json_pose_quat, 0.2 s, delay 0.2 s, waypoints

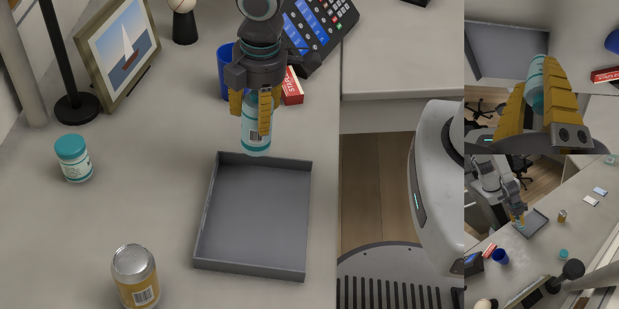R 436 -56 897, 0 0 -100, 36 -93 0, 53. Camera 378 623 1541, 10 -67 -74, -99 -15 0
{"arm": {"position": [0.436, -0.056, 0.897], "rotation": [0.000, -0.983, -0.185, 0.002], "gripper": 0.053}}

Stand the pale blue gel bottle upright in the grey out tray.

{"arm": {"position": [0.446, -0.029, 0.886], "rotation": [0.000, -0.976, -0.219, 0.002], "gripper": 0.044}}
